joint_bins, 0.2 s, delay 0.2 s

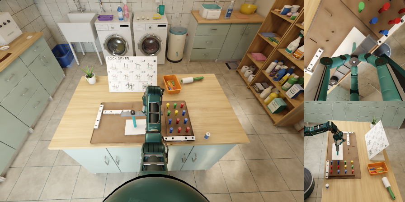R joints -4 33 81 8 -75 169, 617 55 1055, 0 0 -100, -96 -28 0, 26, tips 0 -21 152, 18 10 152, -19 11 152. Torso joints 843. Base. Head 5 49. Camera 107 6 1735, 66 5 -75, 8 -100 0

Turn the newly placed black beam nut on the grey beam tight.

136 143 99 174 98 41 58 128 128 128 129 129 128 128 128 128 128 128 128 128 128 128
